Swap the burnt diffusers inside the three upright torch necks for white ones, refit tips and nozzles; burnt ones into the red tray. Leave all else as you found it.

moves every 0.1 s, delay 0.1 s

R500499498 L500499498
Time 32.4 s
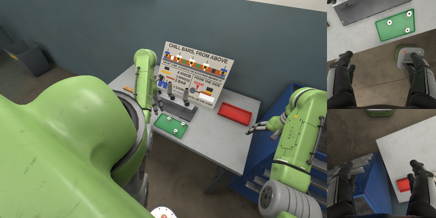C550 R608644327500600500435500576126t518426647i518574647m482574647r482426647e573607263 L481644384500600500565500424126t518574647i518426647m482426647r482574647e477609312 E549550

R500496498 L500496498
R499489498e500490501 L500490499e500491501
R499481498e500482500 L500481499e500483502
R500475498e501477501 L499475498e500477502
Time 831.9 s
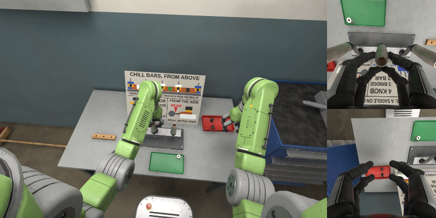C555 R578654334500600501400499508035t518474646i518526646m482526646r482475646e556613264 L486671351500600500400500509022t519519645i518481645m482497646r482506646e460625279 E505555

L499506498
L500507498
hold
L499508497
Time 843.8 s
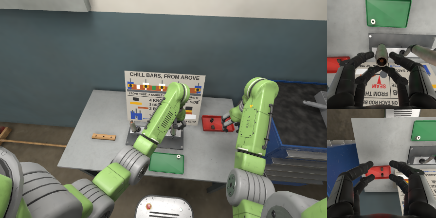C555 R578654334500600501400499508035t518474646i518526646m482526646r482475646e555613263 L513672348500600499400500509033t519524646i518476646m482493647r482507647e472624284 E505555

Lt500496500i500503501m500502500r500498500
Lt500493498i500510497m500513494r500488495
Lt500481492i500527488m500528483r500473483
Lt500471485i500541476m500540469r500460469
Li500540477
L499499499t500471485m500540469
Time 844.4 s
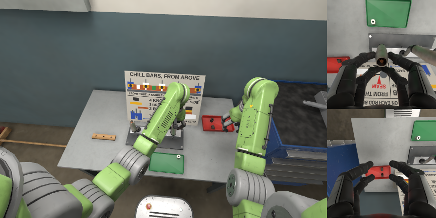C555 R578654334500600501400499508035t518474646i518526646m482526646r482475646e555613264 L513672348500600499400500509023t519519645i518481645m482496646r482505646e472624284 E505555

Lt500474488i500536480m500537473r500464474
Lt500476489i500534482m500535476r500466476
Lt500483493i500526488m500527483r500473484
Lt500488496i500519493m500520489r500480490
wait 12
L499498499
L499497499
L499496499
L499495499t500484494i501523490m500524486r500475486
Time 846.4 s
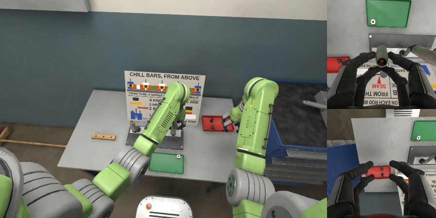C555 R578654334499600501400499508035t518474646i518526646m482526646r482475646e555613263 L513672348500600499400500509024t519520646i518481646m482495646r482506646e472624284 E505555

L499494499t500481492i501528487m500528482r500471482
L500493499t500478490i501532484m500532479r500468479
L500492500t500475488i501536481m500535475r500464475
L500491500t500472486i501538477m500538471r500462471
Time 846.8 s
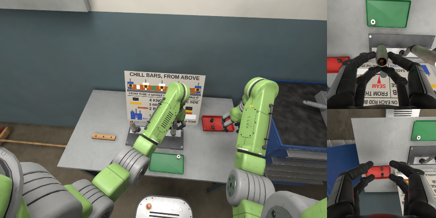C555 R578654333499600501400499508035t518474646i518526646m482526646r482475646e555613263 L513672347500600499400500509023t519520646i518481646m482496646r482505646e471624283 E505555

L499490500t499471484i501540475m500540469r500460469
L499490499
L499492499i501541475r500460469
L499494499
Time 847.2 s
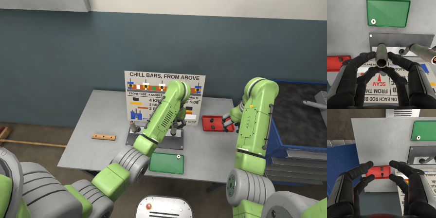C555 R578654333500600501400499508035t518474646i518526646m482526646r482475646e555613263 L513669348500600500400500509022t518519645i518481646m482496646r482505646e472623284 E505555

L499495499t501474488i501538478m500538472r500462473
L499495499t501481492i501530485m500531481r500469481
L499495499t500487496i501522491m500523488r500478488
L499494499t500488496i501520492m500521489r500479489
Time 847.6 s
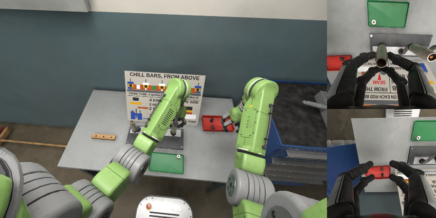C555 R578654334499600501400499508035t518474646i518526646m482526646r482475646e555613263 L513666348500600500400500509022t519519646i518481646m482496646r482505646e472622285 E505555

Li501520492
L499498498t500486495m500522488
Lt500483493i501524489m500526485r500474485
Lt500480491i501528487m500530481r500471482
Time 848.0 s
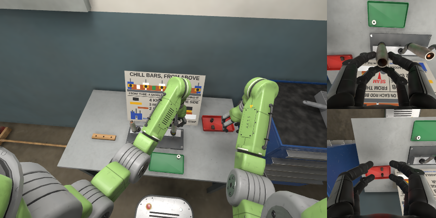C555 R578654334500600501400499508035t518474646i518526646m482526646r482475646e555613263 L513665348500600500400500509023t519520646i518481646m482495647r482505646e472621285 E505555

Lt500476489i501532483m500534477r500467478
L499498499i501533483r500466477
L499496499t500476489i501534482m500535476r500465476
L499493498t500477490i501532484m500533478r500467478
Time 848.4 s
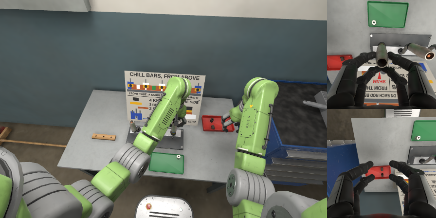C555 R578654334500600501400499508035t518474646i518526646m482526646r482475646e555613263 L513665348500600499400500509022t519519646i518481646m482496646r482505646e472621285 E505555

L499489498t499478490i501531484m500532479r500468479
L499486499t499479491i501530485m500531480r500469480
L499483499
L499480499t500480491i501529486m500530481r500470481
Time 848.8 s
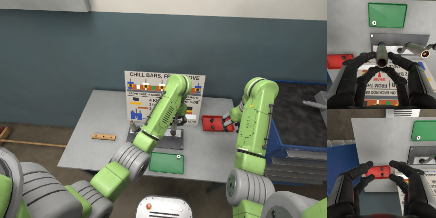C555 R578654334500600501400499508035t518474646i518526646m482526646r482475646e555613263 L513661348500600500400500509022t518519646i518481646m482496646r482505646e472619285 E505555

L498477499i501529486
L495474499
L490473499t500480492r500470482
L479481500
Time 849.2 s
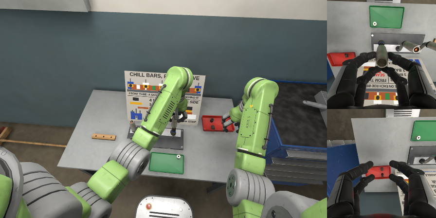C555 R578654334499600501400499508035t518474646i518526646m482526646r482475646e555613263 L512651348500600500400500509022t518519646i518481646m482496646r482505646e473614286 E505555

L469491500
L462497500
L460499501i500528487m500529482
L459499501
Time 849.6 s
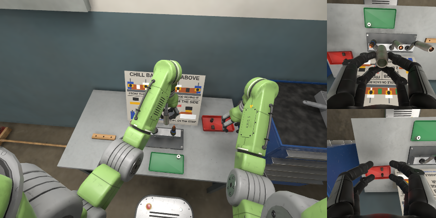C555 R578654334499600501400499508035t518474646i518526646m482526646r482475646e555613263 L500646348500600500400500509022t518519646i518481646m482496646r482505646e467610283 E505555

L460498501
L461499501
L462500500
L462500500
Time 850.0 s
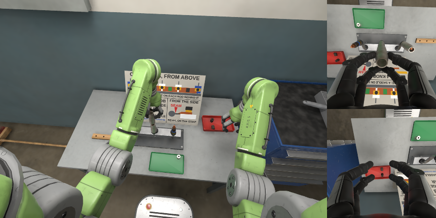C555 R578654334499600501400499508035t518474646i518526646m482526646r482475646e556613263 L483646349501600500400501509022t518519646i518481646m482496646r482505646e460610280 E505555

L461499500
L460500500
L460500500
L460500501
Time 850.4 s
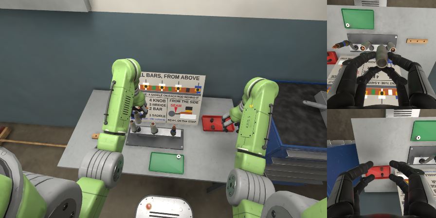C555 R578654334499600501400499508035t518474646i518526646m482526646r482475646e556613263 L466646350501600500400501509022t518519646i518481646m482496646r482505646e454610278 E505555

L461500501
Re500501501 L461505499e490494497
L462511497
L466518496
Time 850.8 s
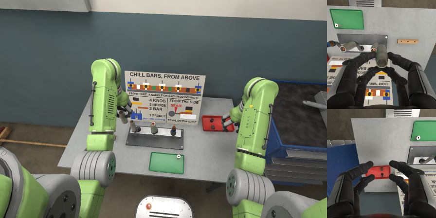C555 R578654334500600501400499508035t518474646i518526646m482526646r482475646e556614263 L449648350501600499400501509022t518519646i518481646m482496646r482505646e449609277 E505555

L470524495
L471525495e493512495
L472525495e494510495
L475527494
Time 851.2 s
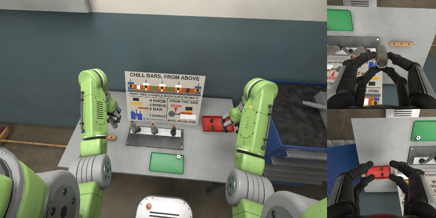C555 R578655334500600501400500508035t518474646i518526646m482526646r482475646e556614264 L435658349501600499400501509022t518519646i518481646m482496646r482505646e446614275 E505555

L480530491
L492532488
L503535485
L508535484
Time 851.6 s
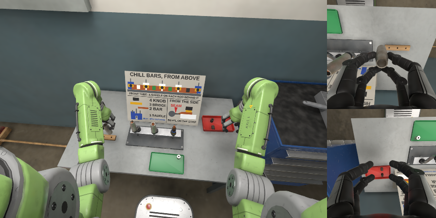C555 R578654334500600501400500508035t518474646i518526646m482526646r482475646e556614263 L427671346501600499400501509022t518519646i518481646m482496646r482505646e445619272 E505555

L509535484
L507533486
L506532487
L505529490
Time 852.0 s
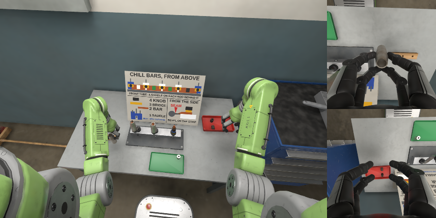C555 R578654334500600501400500508035t518474646i518526646m482526646r482475646e556614264 L430687340500600499400500509022t518519646i518481646m482496646r482505646e446626265 E505555

L503528492
L502525494501499500500
L501523496
L501519497
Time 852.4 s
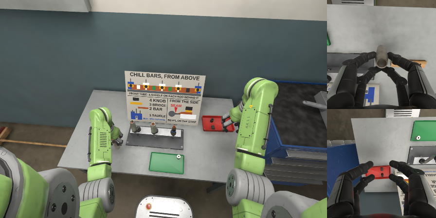C555 R578654334500600501400500508035t518474646i518526646m482526646r482475646e556614264 L431699336500600499400500509022t518519646i518481646m482496646r482505646e447631261 E505555

L501515496
L501512496t501481492i499528487r500471482
L501509497i499528487
L500505498i499528487
